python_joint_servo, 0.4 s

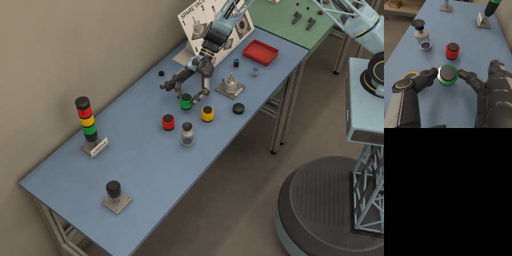R joints 19 52 5 102 72 49 -58, 775 17 84, 29 71 -64, 93 -36 3, 42, tips 0 -34 175, 30 104 173, 0 31 178, -30 104 173. Torso joints 547. Camera 500 1295 1441, 13 -63 -77, -98 -19 0
arm.servo_j([0.338, 0.916, 0.081, 1.780, 1.263, 0.861, -1.010])
arm.gripper.move(0.042)
arm.move_thumb(0.000, -0.034, 0.175)
arm.move_index(0.030, 0.104, 0.173)
arm.move_middle(0.000, 0.031, 0.178)
arm.move_ring(-0.030, 0.104, 0.173)
torso.move(0.547)

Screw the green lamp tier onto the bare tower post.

arm.servo_j([0.219, 0.843, 0.098, 1.761, 1.223, 0.856, -0.882])
arm.gripper.move(0.027)
arm.move_thumb(0.000, -0.006, 0.166)
arm.move_index(0.030, 0.109, 0.169)
arm.move_middle(0.000, -0.012, 0.159)
arm.move_ring(-0.030, 0.109, 0.169)
